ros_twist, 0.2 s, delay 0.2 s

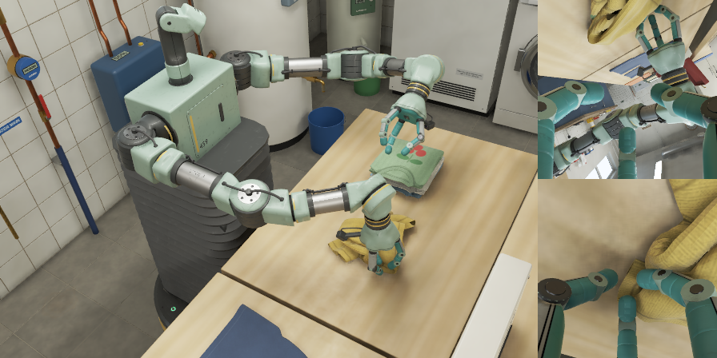R 679 -67 826, 13 2 -99, 1 100 2, 21, tips 0 -19 147, 16 9 146, -16 9 147. L 590 165 1010, -1 -85 -53, 100 -1 0, 50, tips 0 33 147, 29 -16 147, -28 -16 147. Base. Camera 1013 -897 1900, -47 59 -65, 83 56 -9

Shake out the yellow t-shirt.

right_twist: {linear: {x: 0.000, y: 0.000, z: -0.017}, angular: {x: 0.00, y: 0.00, z: 0.00}}
right_gripper: {position: 0.022}
right_thumb: {thumb_x: 0.000, thumb_y: 0.000, thumb_z: 0.000}
right_index: {index_x: 0.000, index_y: 0.000, index_z: 0.000}
right_middle: {middle_x: 0.000, middle_y: 0.000, middle_z: 0.000}
left_twist: {linear: {x: 0.000, y: 0.000, z: 0.000}, angular: {x: 0.00, y: 0.00, z: 0.00}}
left_gripper: {position: 0.050}
left_thumb: {thumb_x: 0.000, thumb_y: 0.000, thumb_z: 0.000}
left_index: {index_x: 0.000, index_y: 0.000, index_z: 0.000}
left_middle: {middle_x: 0.000, middle_y: 0.000, middle_z: 0.000}
cmd_vel: {linear: {x: 0.000, y: 0.000}, angular: {z: 0.00}}
